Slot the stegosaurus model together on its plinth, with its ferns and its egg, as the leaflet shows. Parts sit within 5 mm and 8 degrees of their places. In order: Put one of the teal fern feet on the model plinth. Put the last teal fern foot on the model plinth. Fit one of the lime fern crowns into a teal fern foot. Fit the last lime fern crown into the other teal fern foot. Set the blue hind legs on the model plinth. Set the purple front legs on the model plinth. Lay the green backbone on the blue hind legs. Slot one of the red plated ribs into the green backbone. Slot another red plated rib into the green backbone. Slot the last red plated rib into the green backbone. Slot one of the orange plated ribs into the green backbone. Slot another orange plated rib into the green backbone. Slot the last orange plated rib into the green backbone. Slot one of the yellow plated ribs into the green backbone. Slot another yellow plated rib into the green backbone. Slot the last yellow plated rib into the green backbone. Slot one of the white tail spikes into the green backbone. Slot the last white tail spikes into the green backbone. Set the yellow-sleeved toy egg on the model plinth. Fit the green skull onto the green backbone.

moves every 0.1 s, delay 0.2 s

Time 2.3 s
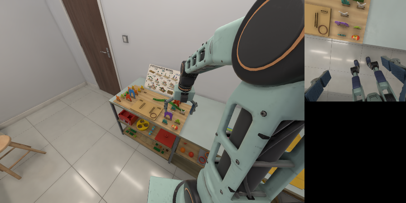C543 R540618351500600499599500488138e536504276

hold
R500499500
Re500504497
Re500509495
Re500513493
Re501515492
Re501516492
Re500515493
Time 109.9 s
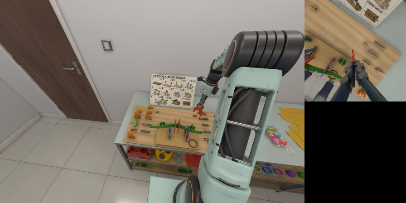C543 R583625373501600500580499561003e549516300

R473489476499518501500
R473491476500518501500
R473492477500518501500
R473493477499518501500
R475495478499518501500
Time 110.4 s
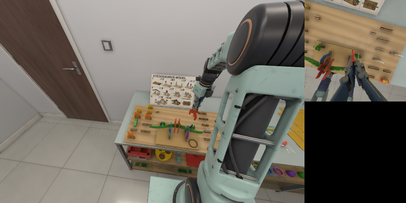C543 R567619360501600500595499530003e541507285

R476498479499518500500
R477501480499518500500
R479505482499517501500
R483512486500513501500
R488517491500509501500
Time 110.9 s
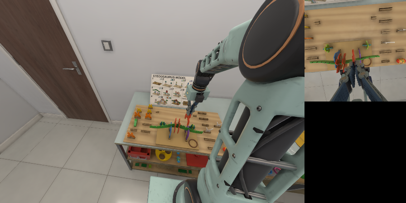C543 R554618349501600499600499497003e537504274

R494517496
R499513499
R500507499
hold
R500500500
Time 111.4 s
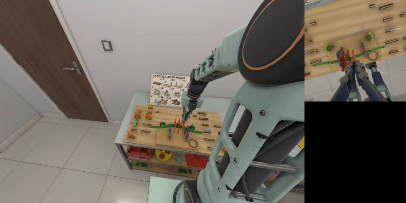C543 R550625345500600499599500486003e536504276

hold
hold
R500501501
R500502501
R500503501
R500503500
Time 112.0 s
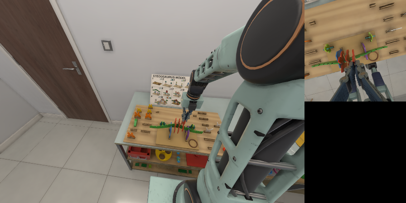C543 R550626345500600499599500486003e536504276

R500504500
R500505500
R500506500
R500506500
R499505500
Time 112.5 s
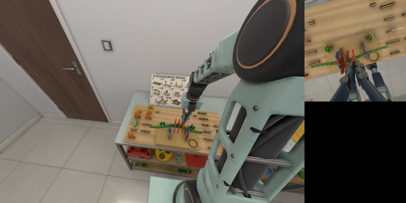C543 R550629345500600499599500486003e536505278

R499505500
R500505500
R500505500
R500505500
R500506500
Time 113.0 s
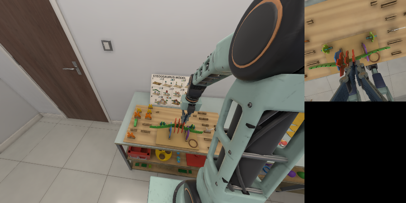C543 R550631345500600499599500486003e536505280

R500506499
R500505499
R500505500
R500505501
hold
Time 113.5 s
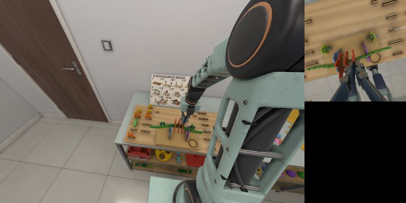C543 R550634345500600499599500486003e536506282

hold
hold
R500500500500500500514
R500500500500500500503
R500497500
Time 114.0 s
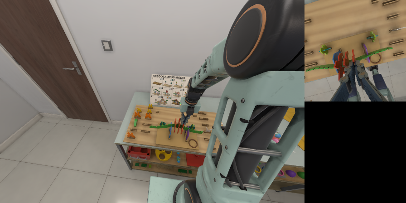C543 R550635345500600499599500486005e536506282

R500490500
R500481500
R500473499
R496474499499498500500
R489480500499494500500
